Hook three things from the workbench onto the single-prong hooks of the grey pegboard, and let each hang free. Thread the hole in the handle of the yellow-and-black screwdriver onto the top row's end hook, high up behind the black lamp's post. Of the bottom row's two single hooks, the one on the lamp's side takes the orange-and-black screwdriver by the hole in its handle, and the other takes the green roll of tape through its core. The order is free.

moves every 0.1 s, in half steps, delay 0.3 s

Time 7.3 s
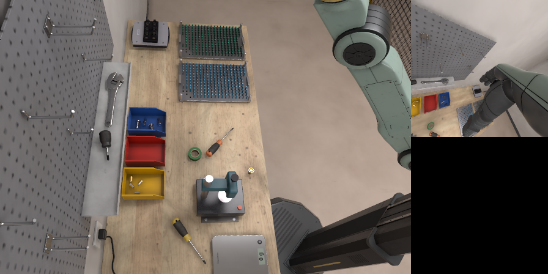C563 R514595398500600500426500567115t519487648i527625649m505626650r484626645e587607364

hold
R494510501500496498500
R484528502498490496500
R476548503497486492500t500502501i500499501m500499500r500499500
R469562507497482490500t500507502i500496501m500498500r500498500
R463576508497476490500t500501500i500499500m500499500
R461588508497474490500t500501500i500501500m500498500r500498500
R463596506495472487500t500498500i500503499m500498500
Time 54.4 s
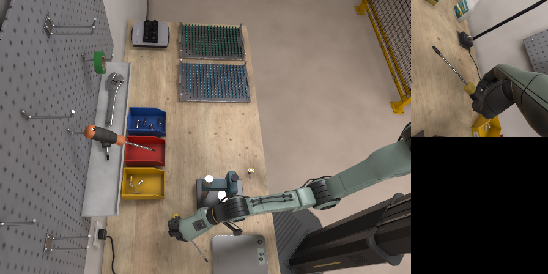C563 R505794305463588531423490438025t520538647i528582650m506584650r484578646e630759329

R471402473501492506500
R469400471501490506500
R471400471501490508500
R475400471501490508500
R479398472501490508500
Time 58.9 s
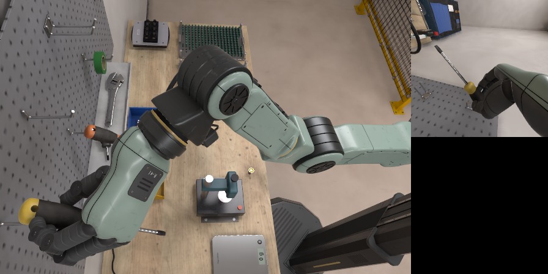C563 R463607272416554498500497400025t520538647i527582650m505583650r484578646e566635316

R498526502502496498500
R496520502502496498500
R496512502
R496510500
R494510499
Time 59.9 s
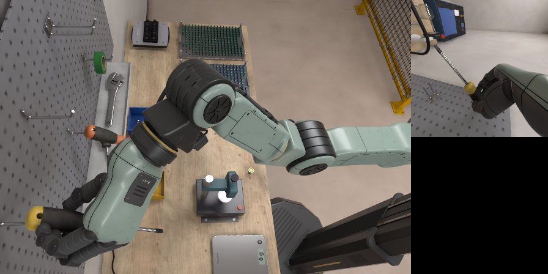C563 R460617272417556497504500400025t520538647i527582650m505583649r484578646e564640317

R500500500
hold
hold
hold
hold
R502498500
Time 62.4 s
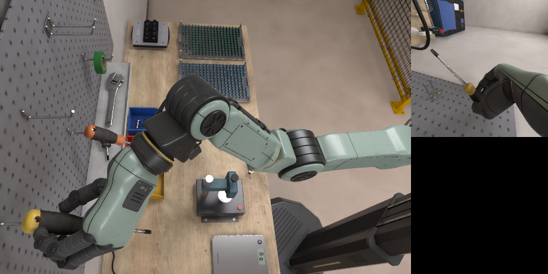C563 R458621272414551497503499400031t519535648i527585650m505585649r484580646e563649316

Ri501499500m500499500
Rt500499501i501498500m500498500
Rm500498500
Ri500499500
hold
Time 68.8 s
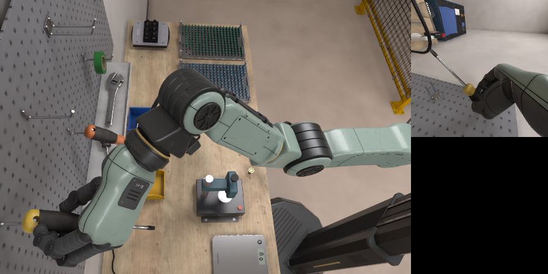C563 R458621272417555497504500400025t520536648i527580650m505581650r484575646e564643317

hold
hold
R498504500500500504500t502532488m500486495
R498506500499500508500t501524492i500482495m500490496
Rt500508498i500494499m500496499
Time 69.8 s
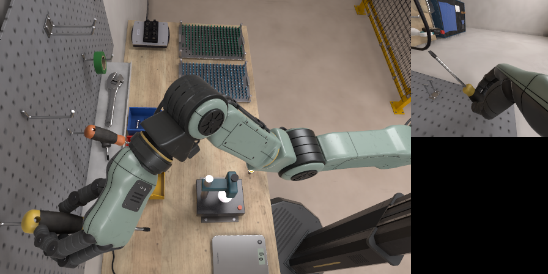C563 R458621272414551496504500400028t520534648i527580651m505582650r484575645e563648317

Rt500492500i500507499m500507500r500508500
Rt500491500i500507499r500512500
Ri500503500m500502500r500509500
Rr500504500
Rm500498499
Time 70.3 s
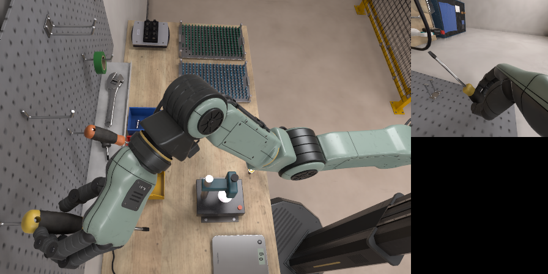C563 R458622272414551496504500400036t520531648i527585650m506587650r484580645e563648317

Rt499500501
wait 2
R524488501t500498500i500502500m500502501r500502500
R550476503500500502500t500499500i500501500r500501500
R564476503500500504500t500497500i500503500m500504500r500503500
R568480503501500506500
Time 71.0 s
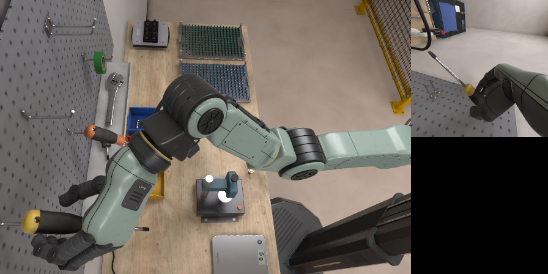C563 R458622272414551496504500400044t519524649i527588650m506588649r484589645e563648317

R572484504501500508500m500501500
R576488502499500510500t500498500i500502500m500501500r500502500
R580488502499500510500t500499500i500501500m499500500r500501500
R580488504501502510500t500496500i500503500m500503500r500504500
R578488504501502508500t500499500i500501500m500501500r500501500
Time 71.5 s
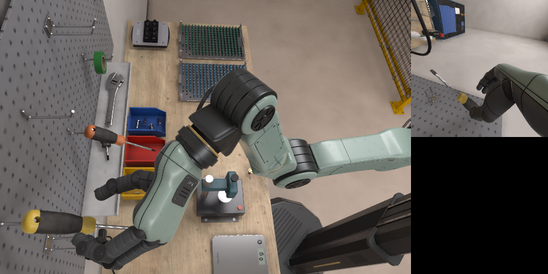C563 R474616273411546496505500400051t519521649i527591650m506592650r484592645e562659315

R568490501499500506500t500496500i500503500m500504500r500503500
R552494501500500504500i500503500r500503500
R528498503
Rm500501500
hold
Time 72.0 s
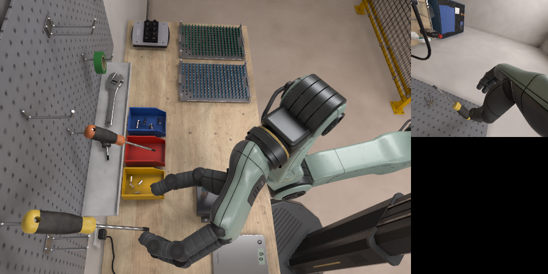C563 R497612273407537496504500400058t519518649i527595650m505595650r484595645e564670311

hold
hold
hold
R502498500
hold
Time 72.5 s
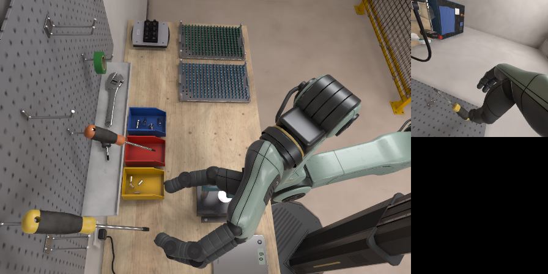C563 R498612274407537496504500400061t519516649i527596650m505597650r484597645e564670310

R500500500
hold
hold
hold
hold
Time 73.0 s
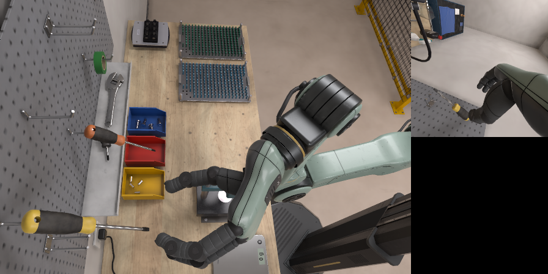C563 R499612274407537496504500400061t519516649i527596650m505597650r484597645e564670310

hold
hold
hold
hold
hold
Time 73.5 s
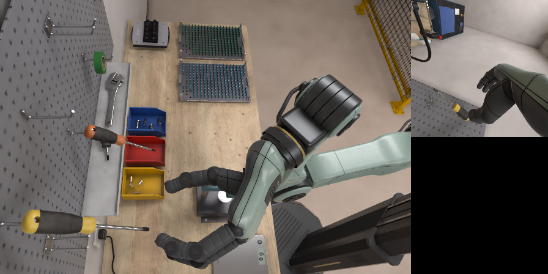C563 R499612274407537496504500400061t519516649i527596650m505597650r484597645e564670310

done
